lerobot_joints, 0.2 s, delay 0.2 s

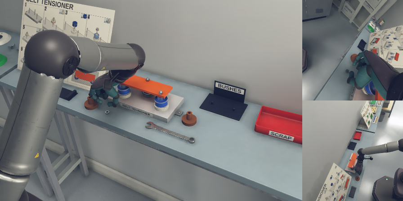R joints 16 36 20 88 28 65 -109, 528 89 916, 0 0 -100, -11 99 0, 10, tips 17 29 107, 18 65 108, 7 43 75, -10 40 66, -21 39 60. Torso joints 606. Base. Camera -100 -523 1641, 64 43 -64, 52 -85 -6
{"j1.pos": 16.2, "j2.pos": 35.8, "j3.pos": 19.5, "j4.pos": 87.7, "j5.pos": 28.2, "j6.pos": 65.2, "j7.pos": -109.4, "grip.pos": 10, "thumb_x.pos": 17.3, "thumb_y.pos": 29.4, "thumb_z.pos": 106.7, "index_x.pos": 17.7, "index_y.pos": 65.1, "index_z.pos": 108.0, "middle_x.pos": 6.5, "middle_y.pos": 43.5, "middle_z.pos": 74.6, "ring_x.pos": -10.0, "ring_y.pos": 40.4, "ring_z.pos": 66.3, "little_x.pos": -21.0, "little_y.pos": 39.1, "little_z.pos": 59.6, "t1.pos": 606.1, "forward.pos": 0.0, "left.pos": 0.0, "turn_left.pos": 0.0}

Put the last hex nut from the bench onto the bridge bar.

{"j1.pos": 16.1, "j2.pos": 39.7, "j3.pos": 19.8, "j4.pos": 88.3, "j5.pos": 27.4, "j6.pos": 62.1, "j7.pos": -112.7, "grip.pos": 10, "thumb_x.pos": 17.5, "thumb_y.pos": 29.4, "thumb_z.pos": 106.5, "index_x.pos": 17.6, "index_y.pos": 64.5, "index_z.pos": 108.0, "middle_x.pos": 6.5, "middle_y.pos": 43.8, "middle_z.pos": 73.9, "ring_x.pos": -10.1, "ring_y.pos": 40.8, "ring_z.pos": 66.1, "little_x.pos": -21.2, "little_y.pos": 39.3, "little_z.pos": 59.5, "t1.pos": 606.1, "forward.pos": -0.1, "left.pos": 0.0, "turn_left.pos": 0.0}
